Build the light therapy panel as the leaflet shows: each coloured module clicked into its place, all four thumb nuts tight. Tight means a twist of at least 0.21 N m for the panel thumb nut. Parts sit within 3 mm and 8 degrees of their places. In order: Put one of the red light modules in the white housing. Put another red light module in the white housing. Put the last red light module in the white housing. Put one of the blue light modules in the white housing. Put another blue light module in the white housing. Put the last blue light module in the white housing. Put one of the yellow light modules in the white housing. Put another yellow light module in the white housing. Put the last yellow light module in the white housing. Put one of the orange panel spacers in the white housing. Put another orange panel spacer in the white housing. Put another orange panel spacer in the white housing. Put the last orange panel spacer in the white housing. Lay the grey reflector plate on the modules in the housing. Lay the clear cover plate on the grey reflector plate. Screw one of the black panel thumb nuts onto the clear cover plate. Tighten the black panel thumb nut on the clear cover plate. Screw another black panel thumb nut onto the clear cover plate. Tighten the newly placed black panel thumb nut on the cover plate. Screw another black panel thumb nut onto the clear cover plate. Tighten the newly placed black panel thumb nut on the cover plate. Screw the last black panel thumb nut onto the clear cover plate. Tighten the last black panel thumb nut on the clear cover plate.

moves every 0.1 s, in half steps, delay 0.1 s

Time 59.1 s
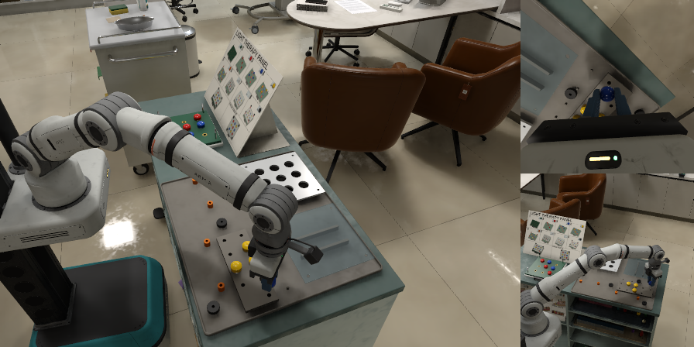C542 R502678359501600499463500407025e426608407

R449464583
R445486599
R450496601
R451498598
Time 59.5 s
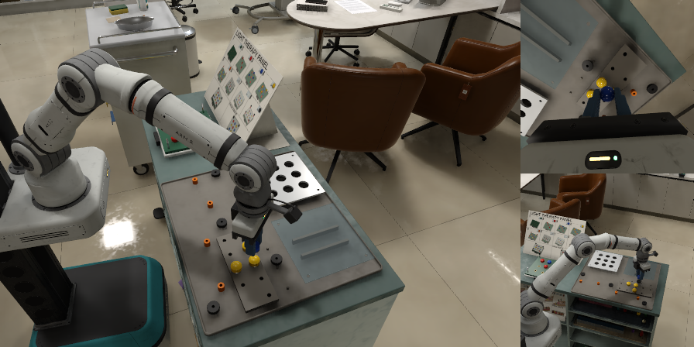C542 R491671380501600499463500407025e413586421

R451496594
R455496592
R457498594
R453500594
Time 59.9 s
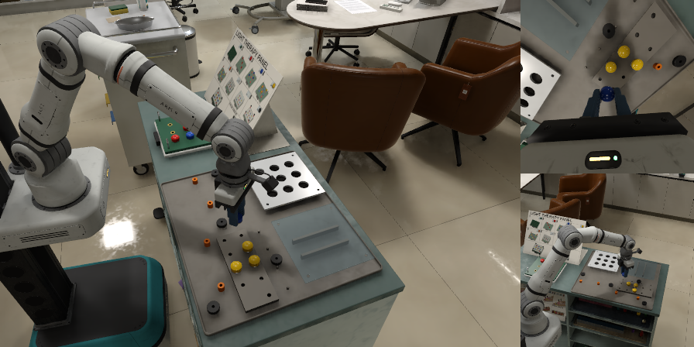C542 R482671398501600499463500407025e405578429

R447498595
R447498597
R448496601
R450496603
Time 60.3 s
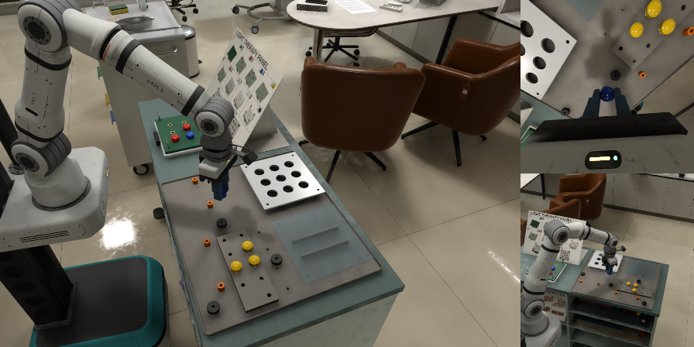C542 R469671422501600499463500407025e392568442

R450496603
R451500600
R451502600500502500500
R451502600
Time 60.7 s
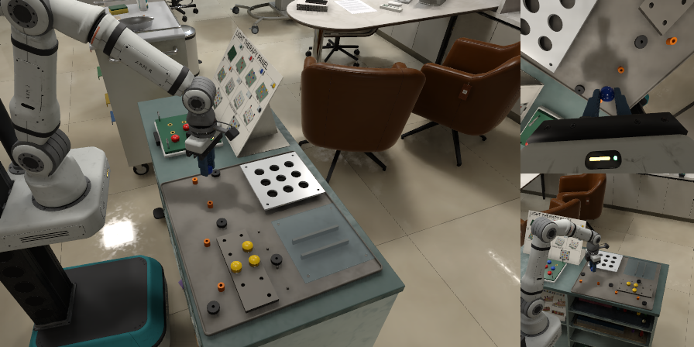C542 R460670441501600499463499407025e384565448

R451498600
R449496599
R447498597
R447498597
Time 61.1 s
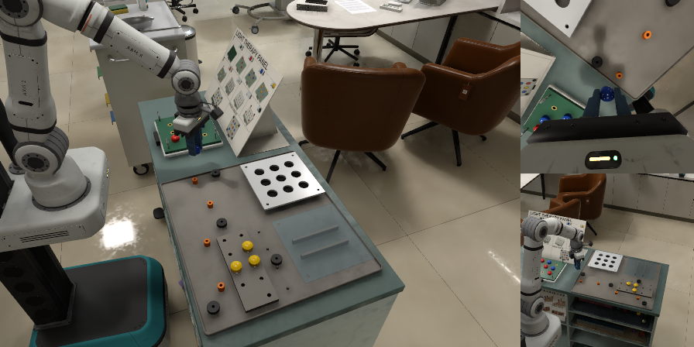C542 R449670463501600498462499408025e375562453

R449500597502500502500
R451502596
R449504597
R450502601
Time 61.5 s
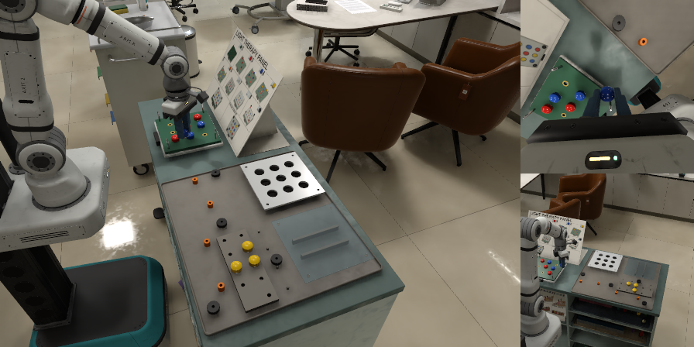C542 R437671484501600499462499408025e369561457

R448502601
R450500603
R452498602
R453506598
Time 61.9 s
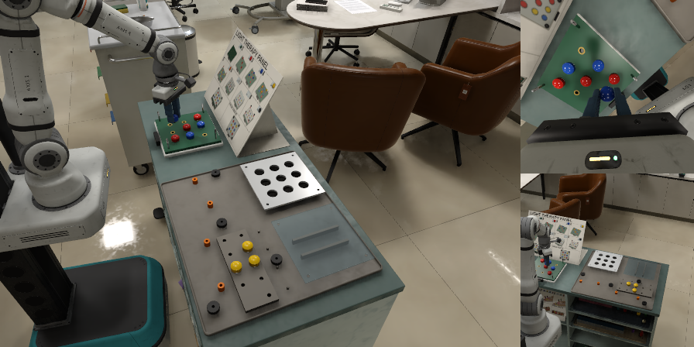C542 R426671506501600499462499408025e367561461

R454516588
R469532558
R485544528
R497532510
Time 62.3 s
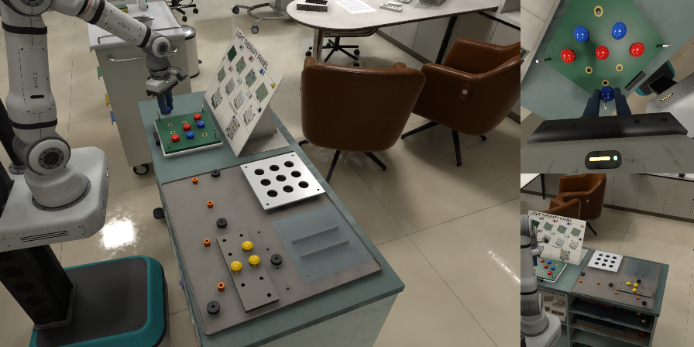C542 R417677521501600499462499408025e370563470

hold
hold
hold
R504518500
